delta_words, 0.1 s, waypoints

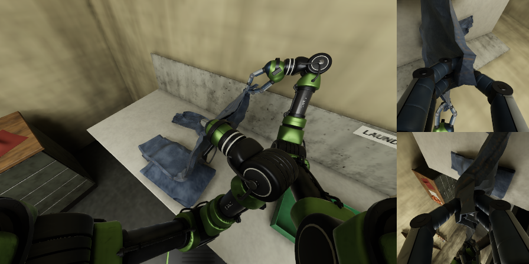R 229 327 543, -71 70 1, 61 63 -48, 0, tips 0 -7 145, 12 5 148, -12 5 147. L 34 324 295, -18 63 75, -69 -63 36, 0, tips 0 5 145, 12 -7 147, -12 -7 148. Base. Head 0 49. Camera 803, 0 75 66, 100 0 0

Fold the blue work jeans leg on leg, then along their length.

R right 1 up 1 near 1 tipaway 0t500526485i500477487m500480489 L near 1 tipaway 0t500474484i500523488m500523488 B500500500 E500500
